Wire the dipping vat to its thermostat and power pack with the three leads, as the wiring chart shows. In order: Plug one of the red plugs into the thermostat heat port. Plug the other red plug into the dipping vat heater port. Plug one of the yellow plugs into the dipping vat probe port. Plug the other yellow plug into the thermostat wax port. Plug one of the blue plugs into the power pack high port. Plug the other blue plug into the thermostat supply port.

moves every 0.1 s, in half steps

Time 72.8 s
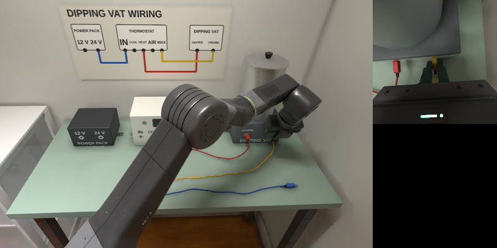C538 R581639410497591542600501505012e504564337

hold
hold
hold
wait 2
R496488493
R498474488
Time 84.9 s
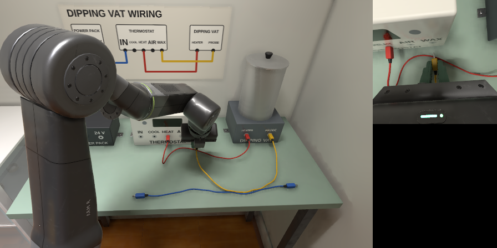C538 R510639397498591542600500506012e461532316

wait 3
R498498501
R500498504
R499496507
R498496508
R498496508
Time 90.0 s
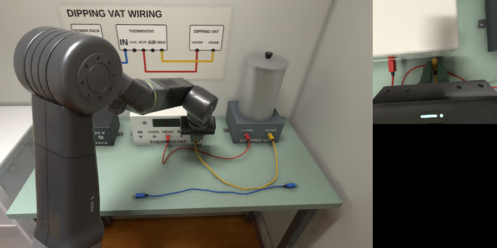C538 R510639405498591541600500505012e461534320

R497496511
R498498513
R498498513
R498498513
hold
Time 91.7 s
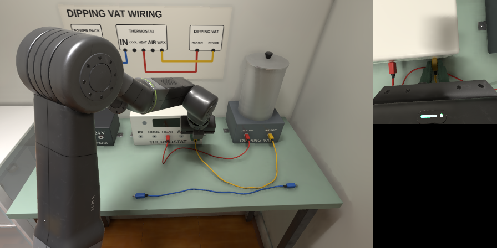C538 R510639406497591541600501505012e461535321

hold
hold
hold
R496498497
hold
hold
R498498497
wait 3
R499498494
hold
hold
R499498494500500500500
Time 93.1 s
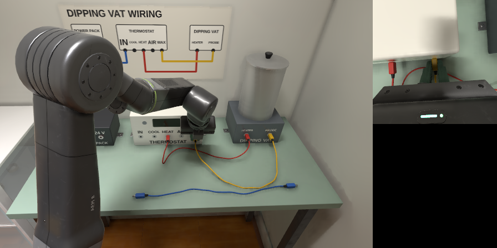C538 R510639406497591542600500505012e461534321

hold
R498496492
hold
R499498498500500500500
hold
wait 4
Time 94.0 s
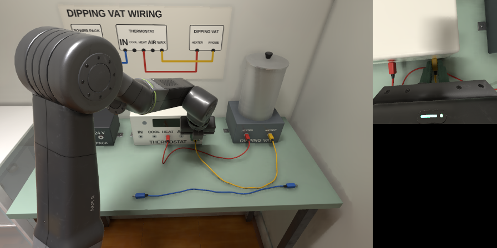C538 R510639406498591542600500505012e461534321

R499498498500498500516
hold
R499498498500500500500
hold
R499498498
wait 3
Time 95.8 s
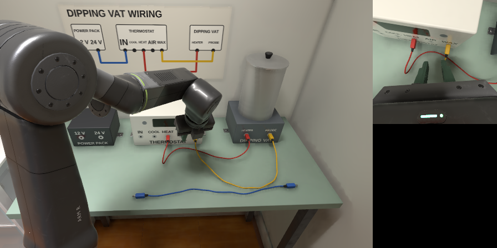C538 R503628393486591540594500533028e457530309

R477490467500470500500
R479492466498470501500
R479494466498470501500
R477494467500468500500
R477494467500468500500
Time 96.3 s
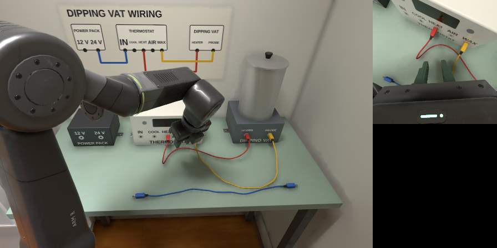C538 R497626384475591534580500559028e455529305

R477494467500470500500
R475496468500470500500
R472498467500470500500
R471502466498470501500
R471506466498470501500
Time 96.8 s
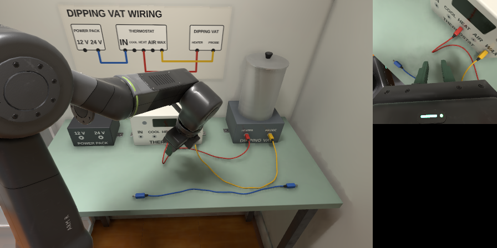C538 R490626375466591525560500580028e453528301

R471510466500470500500
R471510466500470500500
R473510465500470500500
R473510465500470500500
R473508465500470500500
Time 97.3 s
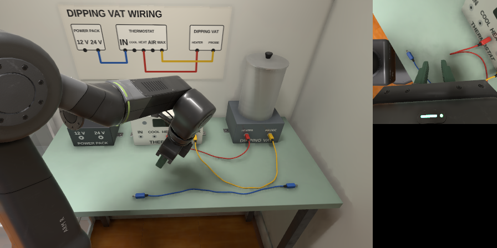C538 R482629366461591515535500594028e451527299

R472506463500470500500
R473506460500470500500
R473506460498470501500
R475508464498470501500
R475510468500470500500
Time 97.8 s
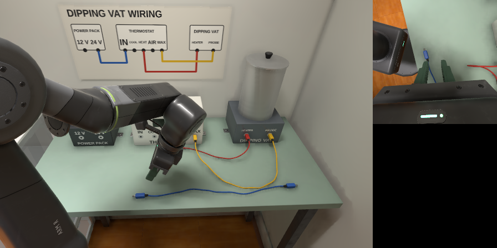C538 R475631356458591503507500600028e449527296

R472520470500474500500
R469532474500480500500
R475532480500486500500
R485524486500490500500
R493512492
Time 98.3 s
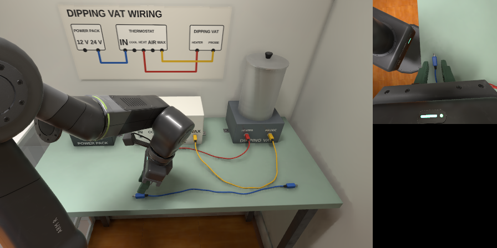C538 R469638350458591496492500600028e448527296

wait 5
R500500500
hold
hold
R500500500
R498504501
R498510501
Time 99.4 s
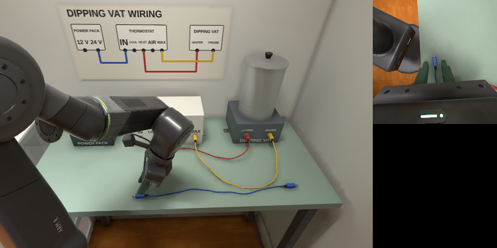C538 R469639351458591496492500600028e448527296

R497512499
R497512499500498500500
R497510499
R496510497
R496510497
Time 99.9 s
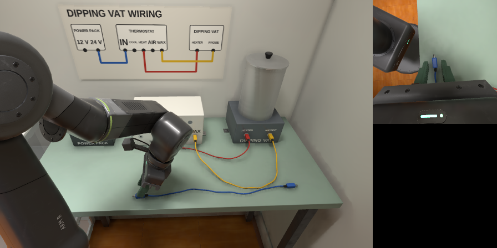C538 R468642350458591496491500600028e449527298

R496510497
R497512499500498500500
R499512498
R499510498
R499510498
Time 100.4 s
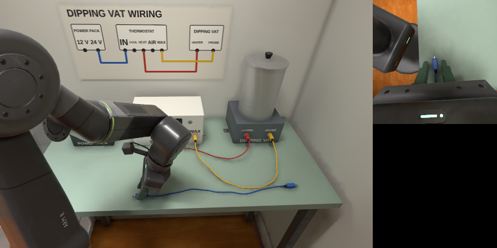C538 R467645350458591495490500600028e450527300

R500512500
R501512502
R500510500
R499508498
hold
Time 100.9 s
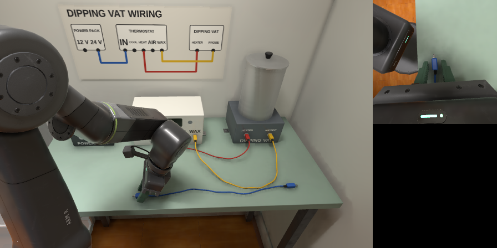C538 R468648350458591495490500600028e451528303

hold
hold
R500500500500500500472
hold
hold
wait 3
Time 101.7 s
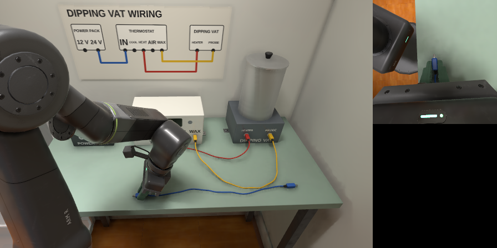C538 R468648350458591495490500600012e451528303

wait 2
R496490500
R491480500
R488472500
R484466500500502500500
R472470504500508500500
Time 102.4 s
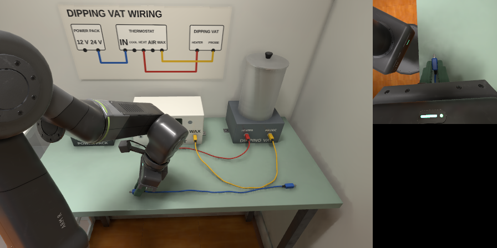C538 R465643351458591496491500600012e448527298

R461478508500514500500
R453486510500518500500
R450490510501522502500
R450492510501524502500
R450494510500522500500
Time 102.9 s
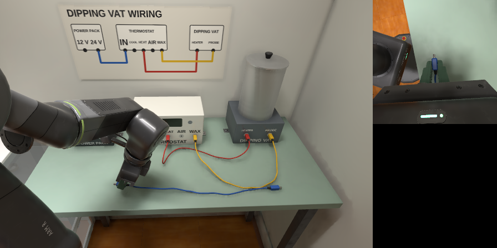C538 R453639353458591503509500600012e443526288

R450496510500522500500
R451494511501522502500
R451494511501522502500
R453496515500524500500
R462496519500526500500
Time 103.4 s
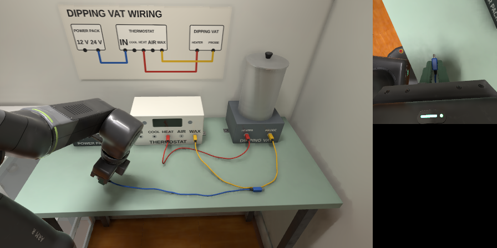C538 R441638356459591511527500596012e441526280

R472496523501528502500
R480498525501530502500
R482500526500530500500
R483500523500530500500
R482498524500530500500
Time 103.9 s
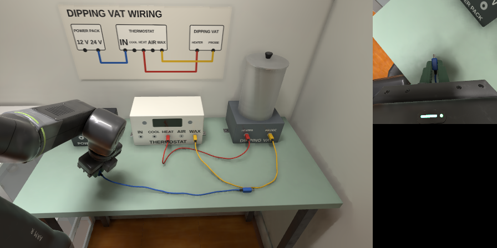C538 R433637363464591523555501583012e442526278

R482498526502530499500
R482498526502530499500
R483498523501530502500
R482500521501530502500
R485504522500530500500
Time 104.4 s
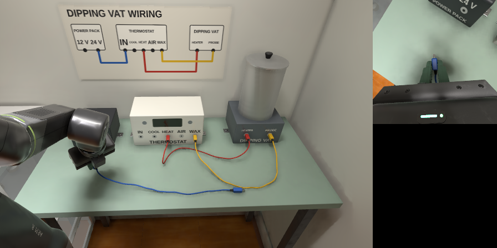C538 R428637370472591532577501564012e442526278

R486502524500530500500
R488500527500530500500
R486500528500532500500
R488500532500532500500
R492498534501530502500
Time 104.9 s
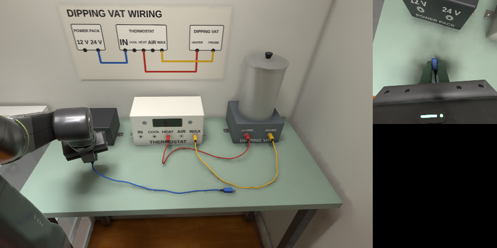C538 R425638378483591538592500539012e441526284

R496500534503530501500
R500504532502530499500
R499502531500530500500
R499500531500530500500
R498500533500522500500
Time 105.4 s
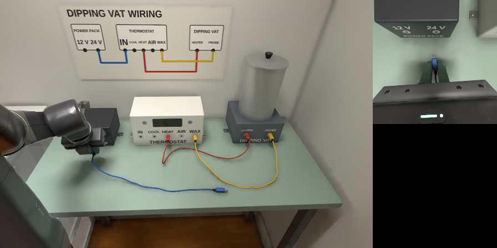C538 R424638387495591542599500512012e438526292

R498502533500514500500
R500502528
R498500522
R500500512
R501500502501502502500
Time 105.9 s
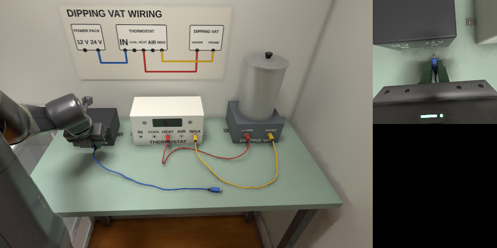C538 R423638394497591542600500506012e435527299

hold
R502498499500500500500
hold
R500500500
R501500502
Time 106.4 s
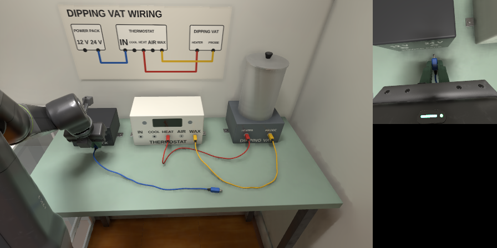C538 R423638394497591542600500505012e435527298

R502500503
R502500508
R501498511
R500498512
R501500511
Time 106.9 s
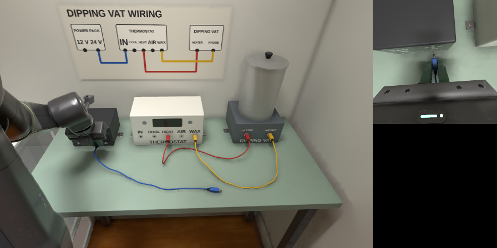C538 R423638396497591542600500505012e435527301

R502500508
R500500504
R499500503
hold
hold
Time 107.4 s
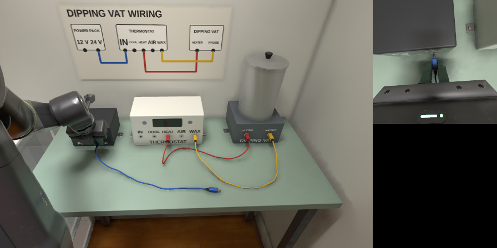C538 R423639398497591542600500505012e434528302

hold
hold
hold
R503498496
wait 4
R501500502
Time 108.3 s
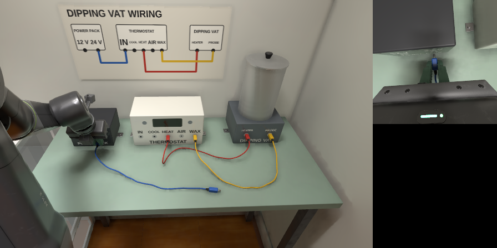C538 R423639397497591542600500505012e435527302

hold
R504498503
R504498503
R502500503
hold
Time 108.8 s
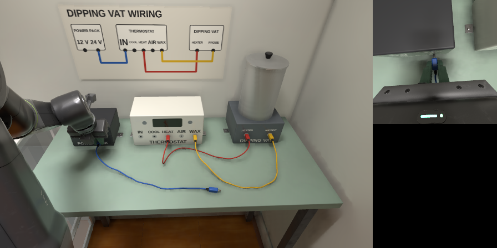C538 R424639398497591542600500505012e434528302

R501500502
R502498503
hold
R501498502
R501498502
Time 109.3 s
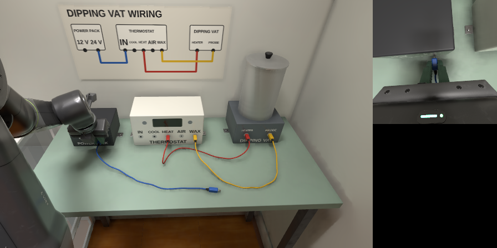C538 R424639399497591542600501505012e434528303

R500498504
R500498504
R502500499
hold
hold
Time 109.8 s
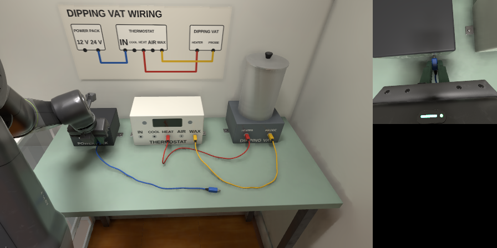C538 R424638399497591542600501506012e434528303

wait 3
R503498498
R503498501
R504498503
R503498505
R502498508
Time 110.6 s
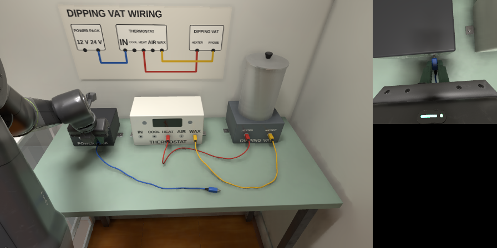C538 R424638400497591541600501506012e434528303

R502498508
R503498510
R503498510
R501498511
hold
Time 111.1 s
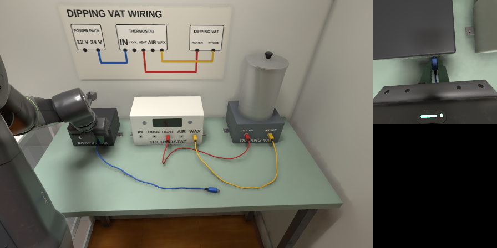C538 R424638400497591541600501506012e434528304

R501498511
R501498513
hold
R502498512
R502498512
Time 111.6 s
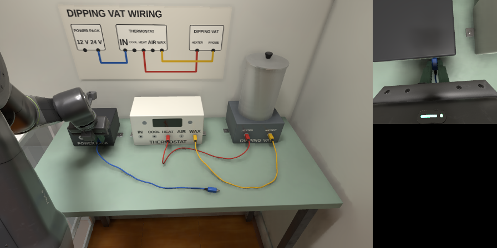C538 R423638401497591541600501506012e434528305

R502498512
R502498515
R501500502500500500500
R501500502503500501500
hold
